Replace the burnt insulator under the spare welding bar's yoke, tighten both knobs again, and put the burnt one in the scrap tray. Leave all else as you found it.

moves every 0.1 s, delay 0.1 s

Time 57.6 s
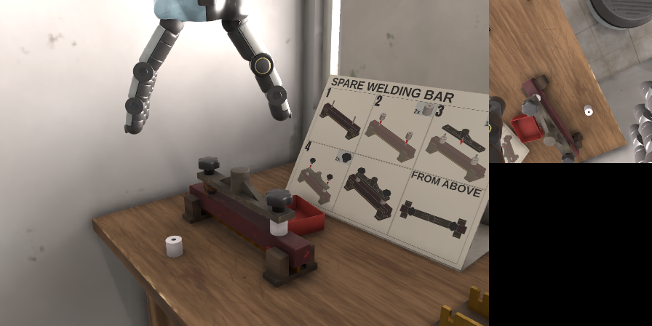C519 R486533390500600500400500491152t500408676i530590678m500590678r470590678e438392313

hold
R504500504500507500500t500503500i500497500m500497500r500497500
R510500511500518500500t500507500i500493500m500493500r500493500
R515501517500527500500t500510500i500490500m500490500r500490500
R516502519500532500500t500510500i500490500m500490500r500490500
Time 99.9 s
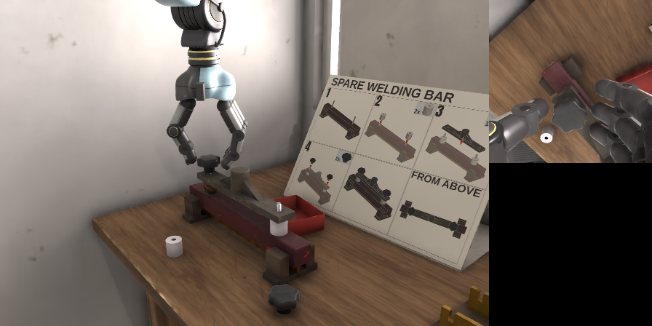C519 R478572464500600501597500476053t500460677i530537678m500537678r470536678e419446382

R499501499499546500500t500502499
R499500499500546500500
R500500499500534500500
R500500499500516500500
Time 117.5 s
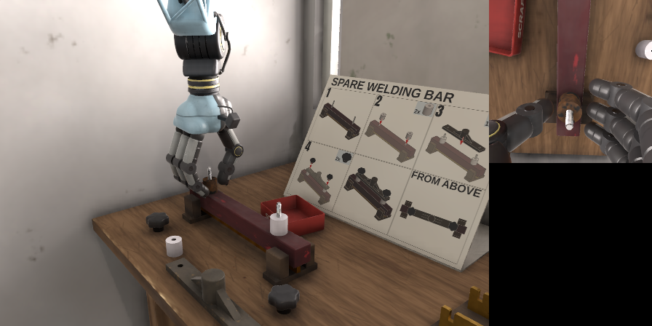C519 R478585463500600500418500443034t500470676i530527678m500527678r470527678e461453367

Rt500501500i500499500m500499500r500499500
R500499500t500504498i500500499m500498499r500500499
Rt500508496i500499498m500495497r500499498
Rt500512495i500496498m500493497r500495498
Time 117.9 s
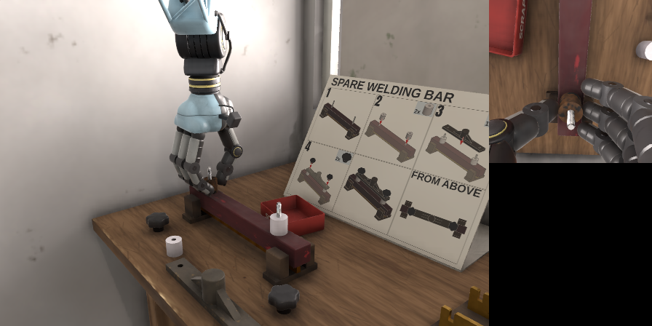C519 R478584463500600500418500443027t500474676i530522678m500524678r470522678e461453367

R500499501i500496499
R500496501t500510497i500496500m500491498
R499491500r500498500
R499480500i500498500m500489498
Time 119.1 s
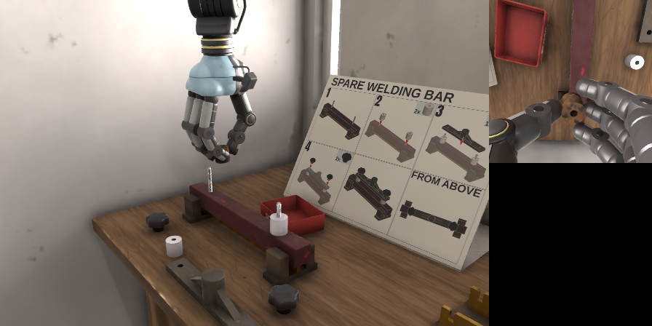C519 R488567458500600500418500443023t500479675i530515676m500525679r470515676e464443359

R549507475
R549510475
R548512474
R546514475
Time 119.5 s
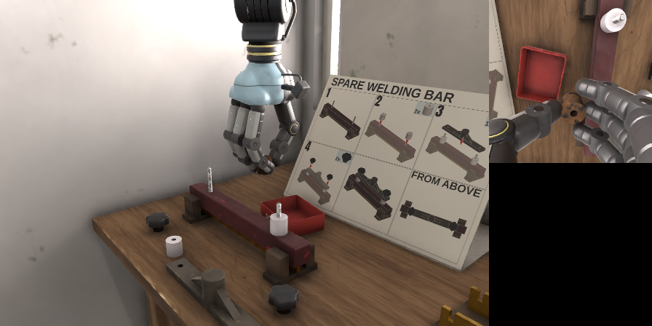C519 R508570447500600500418500442023t500479675i530514676m500525679r470514676e474445352

R545517476
R542522476
R540527476500500499500
R534536479t500509498m500485495
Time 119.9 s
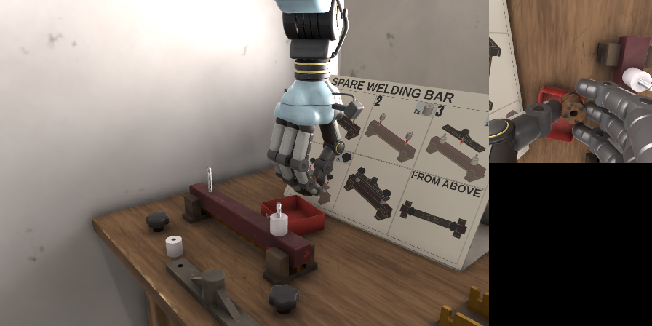C519 R527577437499600500418500443023t500479675i530514676m500525679r470514676e483451346

R527542484
R516541491
R507533496
R502522500t500510497i500498500m500484495r500499500
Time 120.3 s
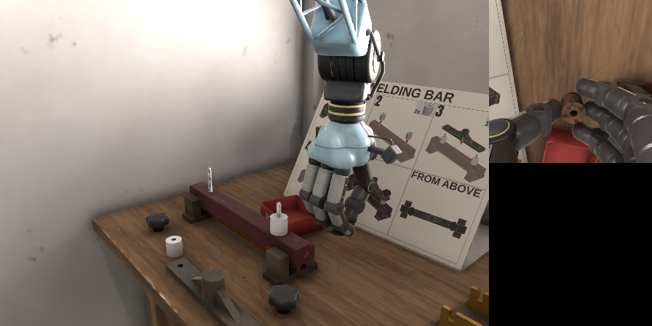C519 R539593430500600500418499443023t500479675i530514676m500525679r470514676e490463345

R500514501
R500507501
hold
Rm500483495r500499500
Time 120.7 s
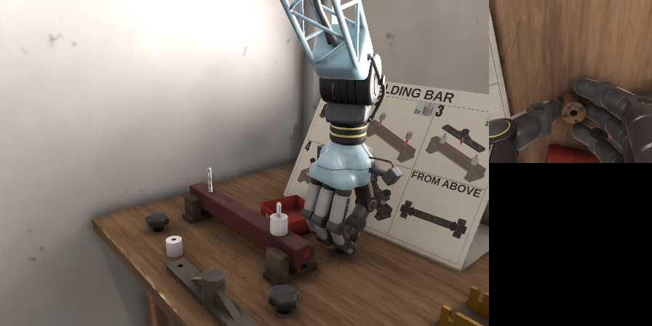C519 R540600430500600500418500442023t500479675i530513676m500525679r470513676e491468347

hold
Rt500508498m500487496
Rt500503499m500495499
Rt500499500m500501500r500501500
R501500500i500501500r500502500
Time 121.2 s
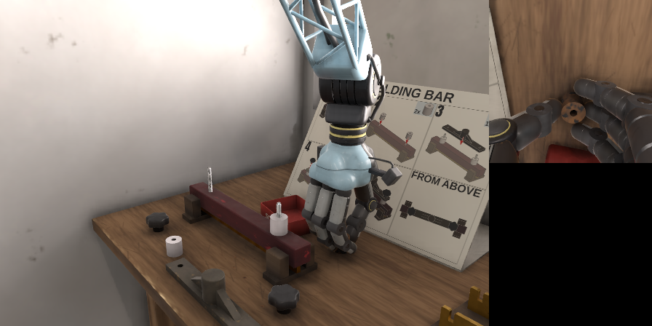C519 R540600430500600500418500443024t500478676i530512676m500526679r470512676e491467347

Rt500499500i500502500m500501500
Rr500502500
Rt500497499i500504500m500503499r500504500
R500499499t500492500i500510501m500506499r500510501
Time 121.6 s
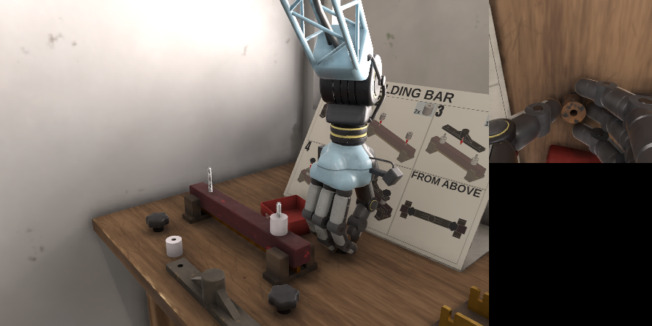C519 R540601430500600500418500443027t500477676i530514676m500528679r470514676e491468347

R500497499t500489500i500515502m500508499r500514502
R500486499t500489500i500516501m500508499r500515501
R498473500t500493500i500511501m500504500r500511501
R495459500500502500500m500500499
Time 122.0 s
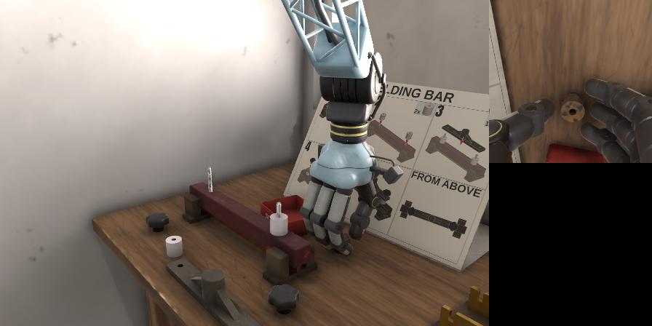C519 R540599430500600500418500443044t500468676i530527678m500535678r470527677e491466346

R489453500500503500500i500503500m500498500
R478454501500504500500m500497500
R467459501499504501500i500501500
R458466502499504501500
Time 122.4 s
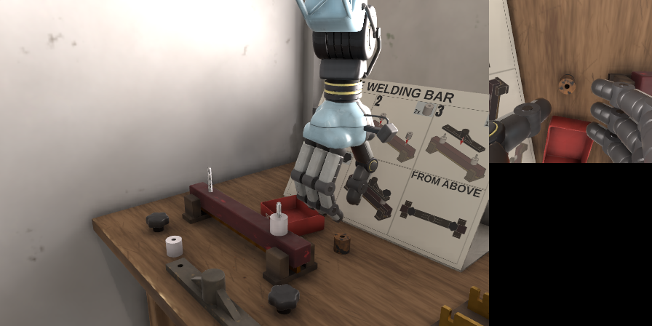C519 R533579430501600500416501446047t500464676i530533678m500534678r470533678e484448342

R454472501500504501500
R450479501500504500500
R449484501499504500500
R448489500499505501500
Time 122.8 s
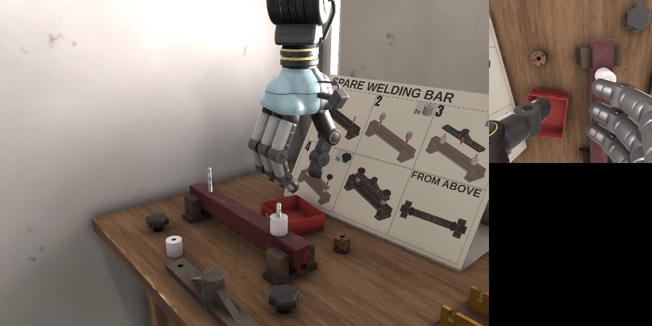C519 R517568430501600501413501451046t500464676i530533678m500533678r470533678e476436341

R448492499500505501500
R447495498500505501500
R445499499499504501500
R447505499499504501500
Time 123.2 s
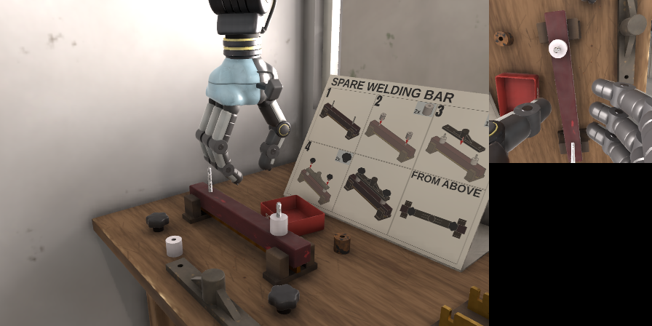C519 R492565430501600500409501458046t500464676i530533678m500533678r470533678e463424343

R449510499500504500500
R452516500500504500500
R456520501500504501500
R469524500500503501500
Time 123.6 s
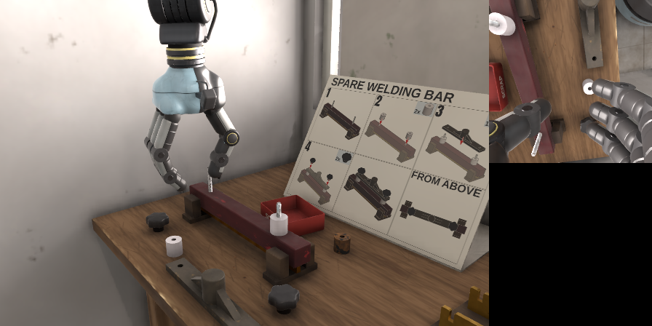C519 R473569430501600500407501463046t500464676i530533678m500533678r470533678e455421346

R483523499
R493514499500501500500
hold
hold
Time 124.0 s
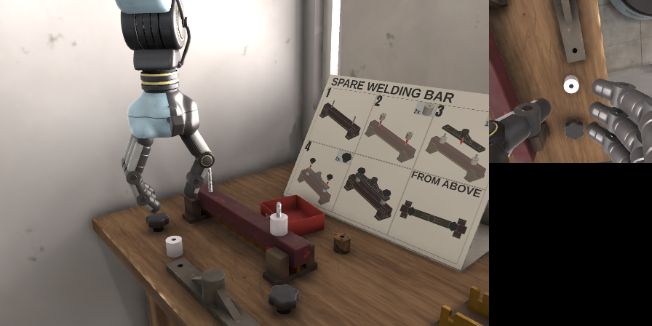C519 R464577430500600500406500466046t500464676i530533678m500533678r470533678e452424351

hold
R500511500
R499523501
R498535501
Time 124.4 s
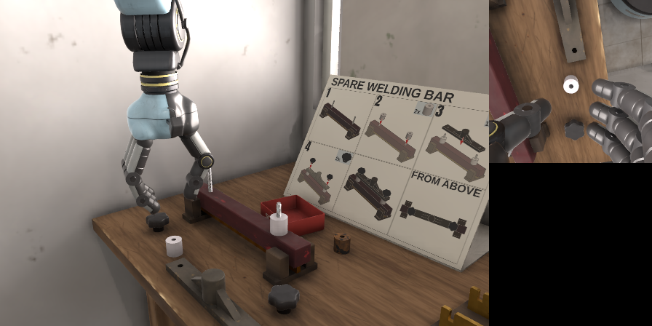C519 R464580430500600500406500466046t500464676i530533678m500533678r470533678e453427354

R498539501
R498538500
R499532501500500500500
R501522501
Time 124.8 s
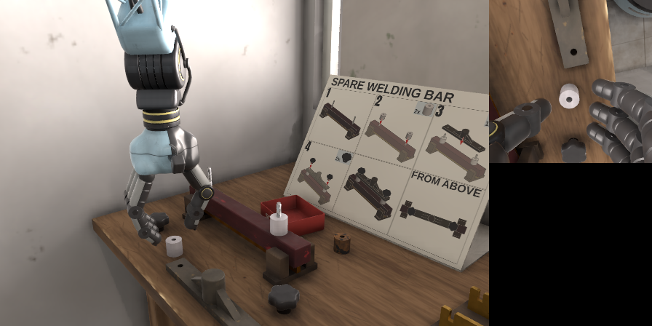C519 R463596430500600500406500466046t500464676i530533678m500533678r470533678e455436361

R501513501
R501506500
R500502500
hold
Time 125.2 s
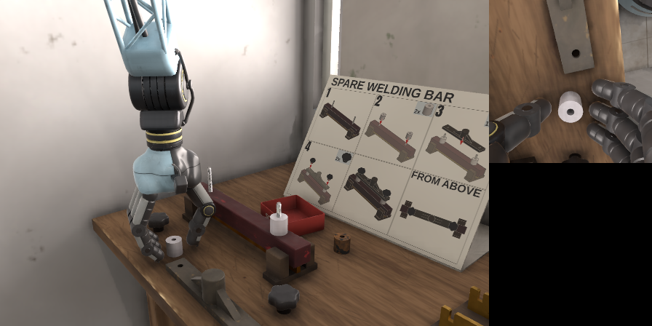C519 R463601431500600500406500466046t500464676i530533678m500533678r470533678e456439362

hold
R500499499500499500500t500503500i500497500m500497500r500497500
Rt500507500i500493500m500493500r500494500
R500499498t500510500i500490500m500490500r500490500
Rt500512500i500489500m500488500r500489500
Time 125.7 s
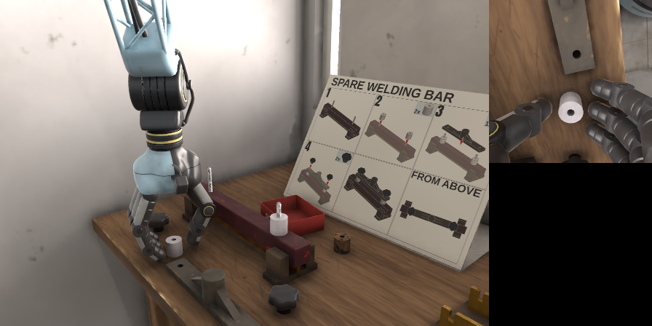C519 R463601431500600500406500465041t500466676i530531678m500531678r470531678e456439362

Rt500502500i500499500m500499500r500499500
R501500500t500505498i500498499m500497499r500498499
Rt500507497i500498499m500496498r500498499
Rt500508498i500496499r500496499
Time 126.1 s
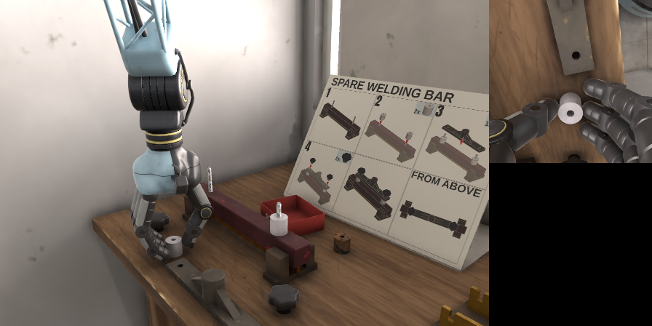C519 R464601430500600500406500465026t500475675i530524678m500524678r470523677e456439362

hold
R500497500t500505499m500494499
R500486500i500498500
R500473502m500492498r500499500
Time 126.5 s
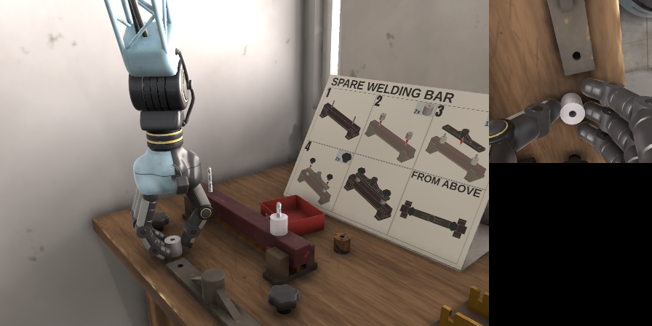C519 R464601430500600500406500465024t500477675i530521677m500525678r470520677e456439362

R502461507501498500500
R504455513500495500500r500499500
R509456524500494500500r500499500
R513461533500494500500
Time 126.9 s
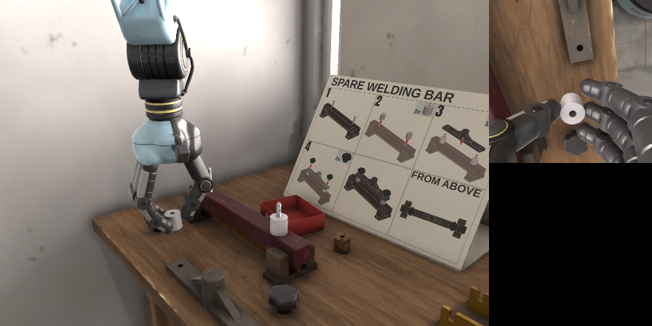C519 R464586433500600500407500462024t500477675i530519677m500525678r470520677e455431356

R518470540499494501500
R522478544499494501500
R522485545500495500500
R519490541500496499500
